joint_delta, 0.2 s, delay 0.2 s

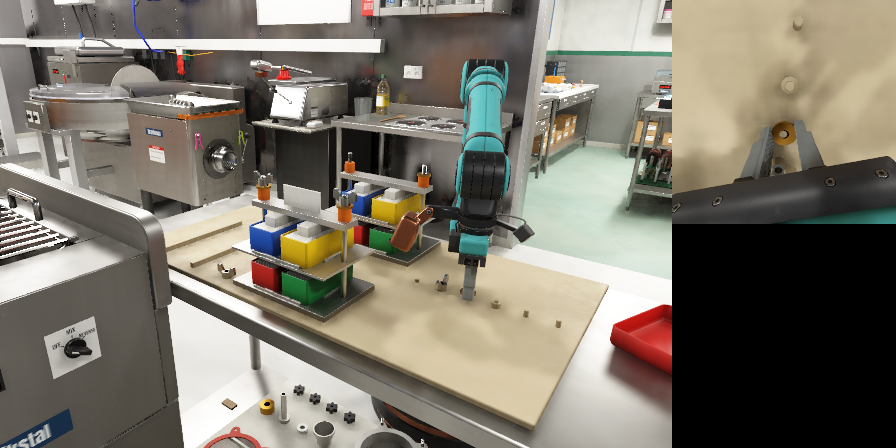R joints -5 5 102 0 72 93, 695 60 31, 0 0 -100, 100 5 0, 27. Base. Camera 1561 106 465, -88 -32 -34, -35 94 1

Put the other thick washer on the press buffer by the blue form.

R510484464500552490490
